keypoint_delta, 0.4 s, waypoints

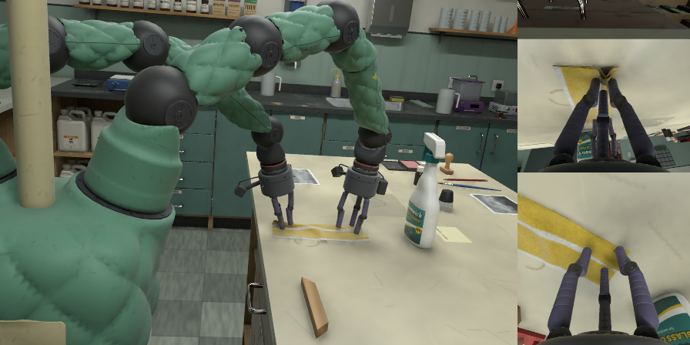R 270 481 1189, -12 99 1, 44 5 90, 42. L 101 480 1175, 25 96 12, -54 4 84, 16. Camera 498, 2 29 96, 100 -7 0

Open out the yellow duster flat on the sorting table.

R503502496500500505497500497 L500502496496499512501501504
